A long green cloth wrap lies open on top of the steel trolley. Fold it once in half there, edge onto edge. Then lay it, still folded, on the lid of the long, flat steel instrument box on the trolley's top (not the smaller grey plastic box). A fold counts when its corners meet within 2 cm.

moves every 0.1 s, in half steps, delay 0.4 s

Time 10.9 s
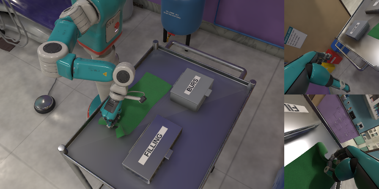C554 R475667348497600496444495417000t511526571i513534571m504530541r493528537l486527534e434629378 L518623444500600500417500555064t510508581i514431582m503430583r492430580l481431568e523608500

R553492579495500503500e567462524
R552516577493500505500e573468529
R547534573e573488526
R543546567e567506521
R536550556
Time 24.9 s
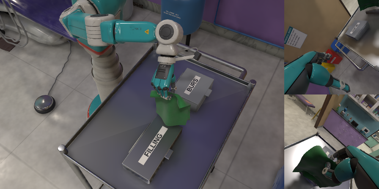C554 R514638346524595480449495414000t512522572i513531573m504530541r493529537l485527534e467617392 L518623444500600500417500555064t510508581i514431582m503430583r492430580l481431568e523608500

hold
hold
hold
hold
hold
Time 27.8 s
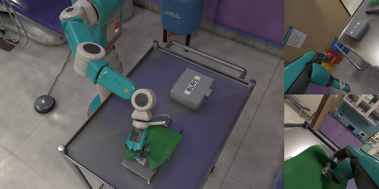C554 R495670318517593468450480416000t512522572i513531573m504530541r493529537l485527534e457635380 L518623444500600500417500555064t510508581i514431582m503430583r492430580l481431568e523608500

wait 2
Rt500511495i502490491m500499501
Rt499502499i500502498m500500502r500498502l500500501
Rt498491501i498517500m500498504r500497503l501499504
Rt498487501i497521500m500499504r500499503l500499503
Rt498487501i497518501m500500504r500500502
Rt499493500i499509500m500500504r500500502l500500501
Rt500498500i500503500m500500503
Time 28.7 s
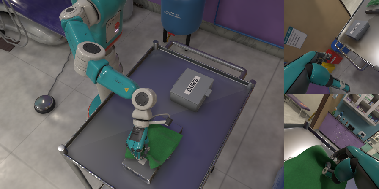C554 R495669319517593468450480416000t512522571i513533572m504530543r494527538l485527534e457634380 L518623444500600500417500555064t510508581i514431582m503430583r492430580l481431568e523608500

Rr500500503l501499502
hold
Rr500500501l500500501
hold
hold
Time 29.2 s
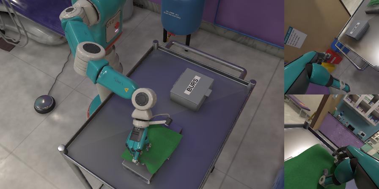C554 R495669319517593468450480416022t510509572i510553573m504529549r494526543l486526538e457634380 L518623444500600500417500555064t510508581i514431582m503430583r492430580l481431568e523608500

R494492500
R491482495
R487470491
R483462493
R480456504
R480452525e469466496
R479450548e450466493
R479446567
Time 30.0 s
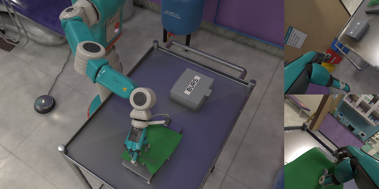C554 R494665316517593468450480416022t510509573i510553573m504529549r494526543l486526539e456633381 L518623444500600500417500555064t510508581i514431582m503430583r492430580l481431568e523608500

R479446572
R483450568
R487460555
R490472539
R493482526
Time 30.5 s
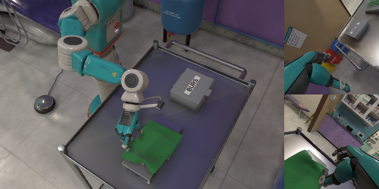C554 R489652326517593467450480416022t510509573i510553573m504529549r494526543l486526539e443625379 L518623444500600500417500555064t510508581i514431582m503430583r492430580l481431568e523608500

hold
hold
hold
hold
hold
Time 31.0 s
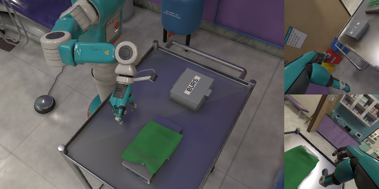C554 R486644337517593467450480416022t510509573i510553573m504529549r494526543l486526539e438622380 L518623444500600500417500555064t510508581i514431582m503430583r492430580l481431568e523608500

R499498502
R500500500
hold
hold
R499498504
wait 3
